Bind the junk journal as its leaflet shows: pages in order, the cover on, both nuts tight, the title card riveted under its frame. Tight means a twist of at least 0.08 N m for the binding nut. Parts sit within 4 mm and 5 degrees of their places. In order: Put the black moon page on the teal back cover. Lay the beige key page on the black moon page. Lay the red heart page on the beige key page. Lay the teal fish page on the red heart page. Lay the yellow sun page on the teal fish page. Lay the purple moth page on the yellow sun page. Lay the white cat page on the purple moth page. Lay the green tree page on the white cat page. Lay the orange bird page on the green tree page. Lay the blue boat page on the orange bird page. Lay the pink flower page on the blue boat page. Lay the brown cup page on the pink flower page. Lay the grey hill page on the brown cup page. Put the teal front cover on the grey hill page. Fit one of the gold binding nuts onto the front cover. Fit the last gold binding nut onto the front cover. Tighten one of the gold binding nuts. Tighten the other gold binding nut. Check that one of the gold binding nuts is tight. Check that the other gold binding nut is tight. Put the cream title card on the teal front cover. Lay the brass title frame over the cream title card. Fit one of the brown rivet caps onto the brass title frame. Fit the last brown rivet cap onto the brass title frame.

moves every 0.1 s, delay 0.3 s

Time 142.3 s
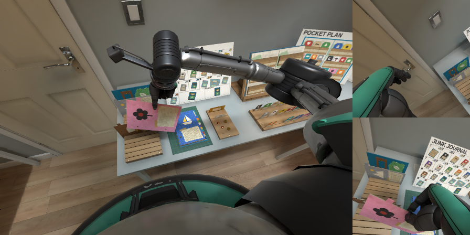C556 R485584321475593475508528596000t515542624i517554626m506544563r490542557l478541551e578553313 L410517312500600500524500403096t515512623i521394624m504394625r487393622l472396602e375519233 E486554

R528511510487512506500
R528512510488512506500
R527514509488512506500
R526515509488512506500
R525516509488512506500
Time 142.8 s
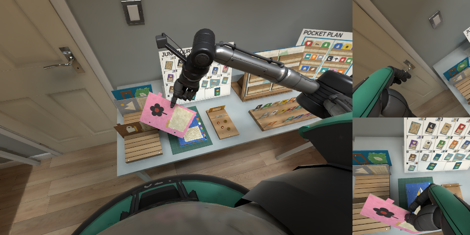C556 R500588327457581461524552582000t515542624i517554626m506545563r490542556l478541551e596554303 L410517312500600500524500403096t515512623i521394624m504394625r487393622l472396602e375519233 E486554

R523517508488512506500
R521517508488512506500
R521518508488512506500
R520519507488511506500
R518521506488511506500
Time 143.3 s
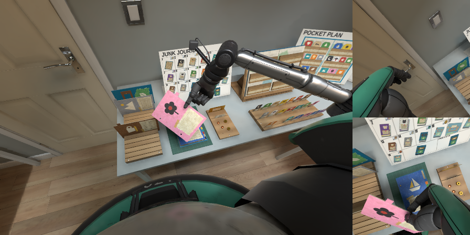C556 R513596331439566456533572561000t515542624i517554626m506545563r490542556l478541551e607552292 L410517312500600500524500403096t515512623i521394624m504394625r487393622l472396602e375519233 E486554

R517523505488511506500
R515525505489511506500
R514526505489511506500
R513527505489511506500
R512527505489511505500
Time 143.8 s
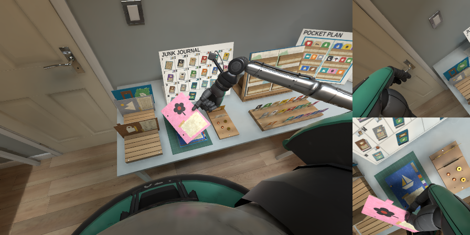C556 R523608335422546458534588533000t515542624i517554626m506545563r490542556l478541551e612552286 L410517312500600500524500403096t515512623i521394624m504394625r487393622l472396602e375519233 E486554

R511528504489511505500
R510529504489511506500
R510525503490510505500
R508520502492508504500
R506515502495506503500
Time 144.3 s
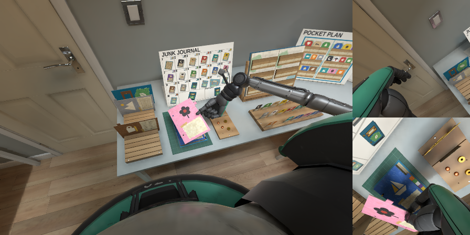C556 R529621338411531467529595510000t515542624i517554626m506545563r490542556l478541551e612556284 L410517312500600500524500403096t515512623i521394624m504394625r487393622l472396602e375519233 E486554

R503510501496504502500
R502505501
hold
hold
hold
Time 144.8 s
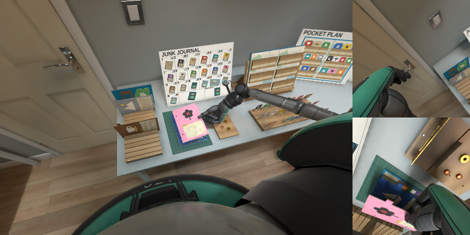C556 R532630339405520476522597493000t515542624i517554626m506545563r490542556l478541551e609561283 L410517312500600500524500403096t515512623i521394624m504394625r487393622l472396602e375519233 E486554

hold
R497504499499501500500
R495509499
R496510499
R498507500499500499500
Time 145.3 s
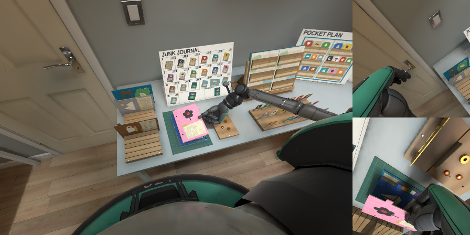C556 R532631340405520476522597493000t515542624i517554626m506545563r490542556l478541551e609562283 L410517312500600500524500403096t515512623i521394624m504394625r487393622l472396602e375519233 E486554

R499505500
R498504500500500500500
R497505499
R498504500
R499505500
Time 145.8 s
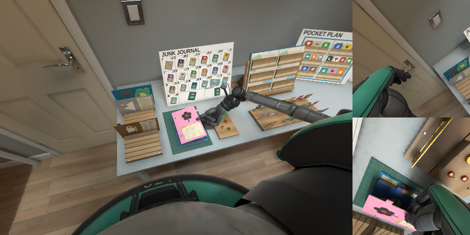C556 R531635339405520476523597491000t515542624i517554626m506545563r490542556l478541551e607564284 L410517312500600500524500403096t515512623i521394624m504394625r487393622l472396602e375519233 E486554

R500505500
R500504500
hold
Rt503509497r500501500
R500499500
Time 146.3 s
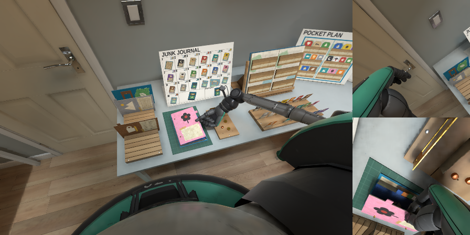C556 R530638339405520476522597491000t515542624i517554626m506545563r490542556l478541551e606566284 L410517312500600500524500403096t515512623i521394624m504394625r487393622l472396602e375519233 E486554

hold
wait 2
Rt501505499i500495499
Rt499500500i500499500
Rt500499500i500501500
Rt500499500i500502500
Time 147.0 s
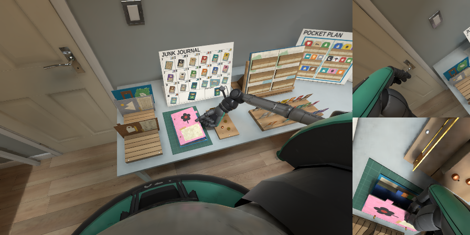C556 R530638339405520476522597491000t515542625i517554626m506545563r490543556l478541551e606566284 L410517312500600500524500403096t515512623i521394624m504394625r487393622l472396602e375519233 E486554

Rt501499499i500506500
Rt501499499i499509501
Rt501495499i499512500m500499504r500498503l500500502
Ri498510500m500498507r500499503l500499503
Rt500497500i500502498m500497505r500498506l501498506
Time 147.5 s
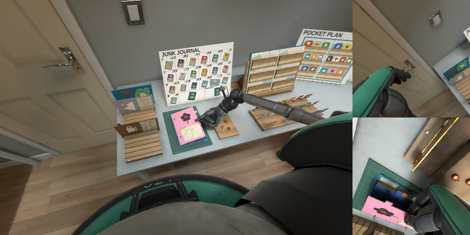C556 R530638339405520476522597491000t515538624i517555626m506545563r490543556l478541551e606566284 L410517312500600500524500403096t515512623i521394624m504394625r487393622l472396602e375519233 E486554

Ri500498499m500498504r500499505l501499503
R503499501m500499503r500500504
R508498502r500500502l500500502
R513491504502499499500m500500502r500500502
R515482505504496498500m500501502
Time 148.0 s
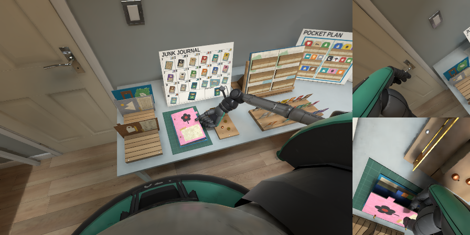C556 R530638339405520476522597491003t515534624i516561626m507542570r490541563l479540556e606566284 L410517312500600500524500403096t515512623i521394624m504394625r487393622l472396602e375519233 E486554

R510473504507493496500r500500502l500500502
R499467501510490495500i500499500
R490466499512488494500m500501501l501500501
R484469498513487494500
R480473497513487494500
